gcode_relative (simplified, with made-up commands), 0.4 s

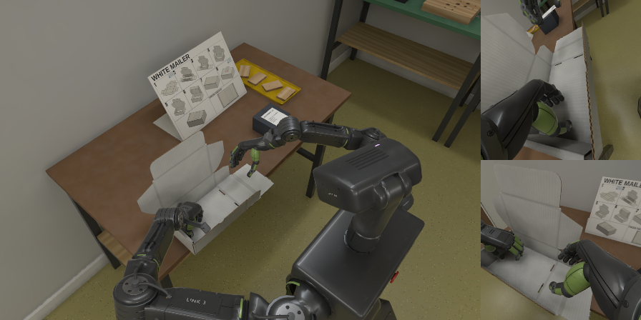R 489 -146 1002, -5 52 -85, 100 9 0, 53, tips 14 14 125, 21 81 125, 4 82 126, -12 83 122, -28 84 109. L 506 75 885, -1 1 -100, -41 91 1, 45, tips 15 -17 124, 21 -77 126, 4 -76 125, -13 -77 121, -27 -79 109. Base. Camera -44 455 1984, 44 -49 -76, -75 -66 0

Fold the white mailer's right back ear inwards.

T1 G91 G1 X-1.7 Y0.4 Z0.5 A0.5 B-0.2 C0.0 S54.1
T2 G91 G1 X-0.2 Y0.8 Z-15.0 A-0.2 B-0.2 C-0.8 S44.9
